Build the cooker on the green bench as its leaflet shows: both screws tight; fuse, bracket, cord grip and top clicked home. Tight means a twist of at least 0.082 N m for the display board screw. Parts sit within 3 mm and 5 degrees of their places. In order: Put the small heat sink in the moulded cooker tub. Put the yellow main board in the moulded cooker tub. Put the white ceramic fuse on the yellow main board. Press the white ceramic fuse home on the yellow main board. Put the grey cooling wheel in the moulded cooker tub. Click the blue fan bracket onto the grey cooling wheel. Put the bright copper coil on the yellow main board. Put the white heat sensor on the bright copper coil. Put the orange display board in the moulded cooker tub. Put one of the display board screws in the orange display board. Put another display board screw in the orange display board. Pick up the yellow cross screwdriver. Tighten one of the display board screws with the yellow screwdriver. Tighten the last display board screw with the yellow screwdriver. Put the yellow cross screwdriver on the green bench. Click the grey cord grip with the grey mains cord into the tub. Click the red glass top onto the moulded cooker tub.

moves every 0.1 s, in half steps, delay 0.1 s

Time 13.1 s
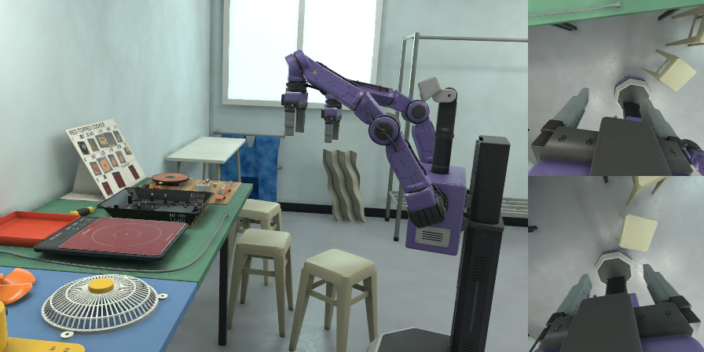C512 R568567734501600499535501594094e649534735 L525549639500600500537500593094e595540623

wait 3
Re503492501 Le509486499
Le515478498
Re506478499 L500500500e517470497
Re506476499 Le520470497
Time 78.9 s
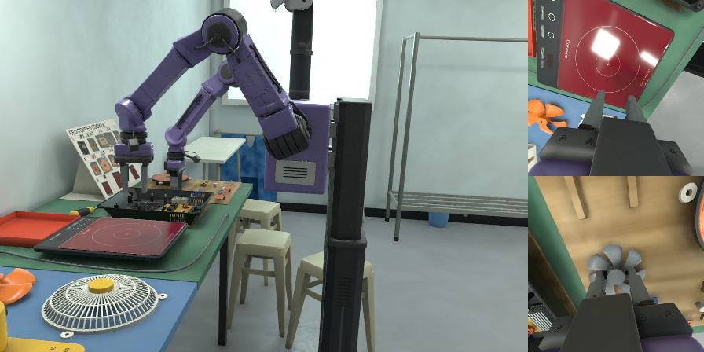C512 R416622712501600499509501600042e470504701 L416583567500600500600500507040e478477539

R500500500500500500460
R500500500500500500468
hold
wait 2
R500474500
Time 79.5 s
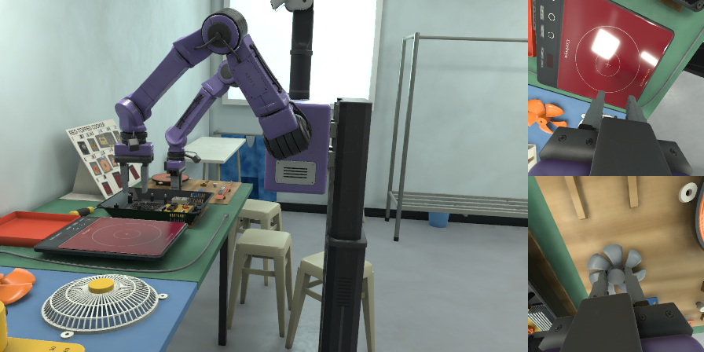C512 R416622712501600499509501600032e470503701 L416583567500600500600500507040e478477539

R498448497
R495426484
R491424466
R481438439
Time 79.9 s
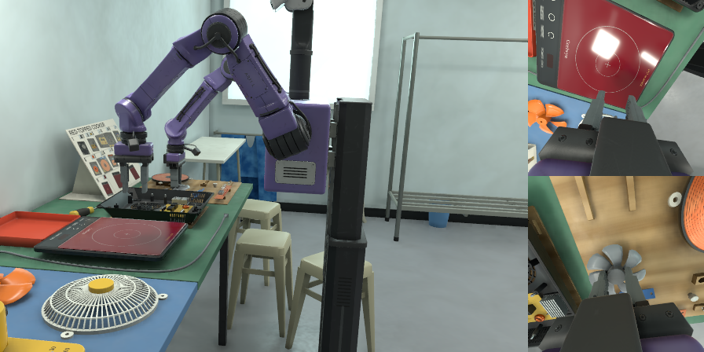C512 R415613711501600499509501600032e473499700 L416583567500600500600500507040e478477539

R472460414
R465480394e484494447
R463492387
R464500381500498500500
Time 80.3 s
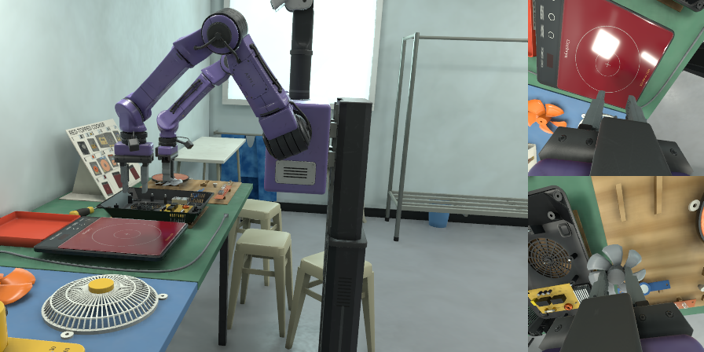C512 R410606695501600499509501600032e473494692 L416583567500600500600500507040e478477539

R463502379
R464502381
R463500387
R468504402
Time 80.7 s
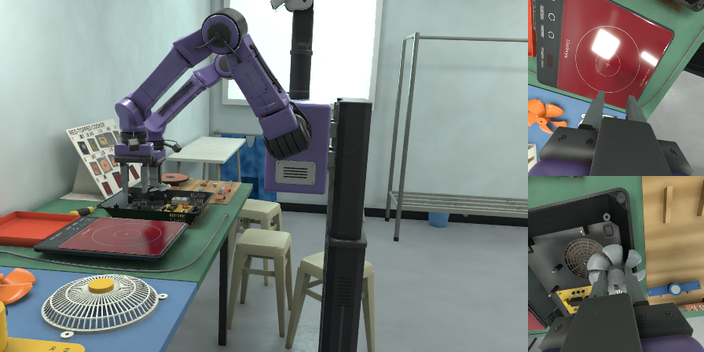C512 R403606673501600500508500600032e468496679 L416583567500600500600500507040e478477539

R476510423
R487526452
R493538474
R496538490
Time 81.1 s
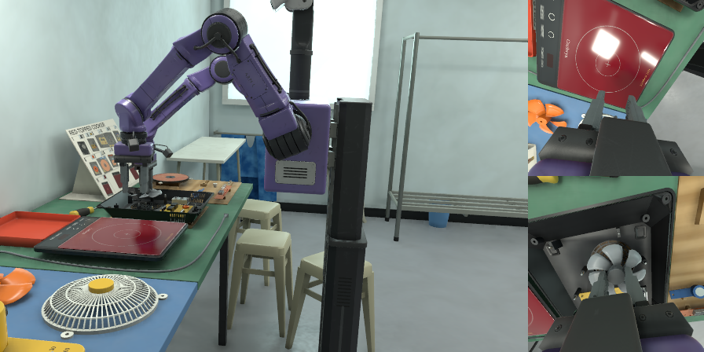C512 R399608661502600499508500600032e465501671 L416583567500600500600500507040e478477539

R498528497
hold
R500504500
hold
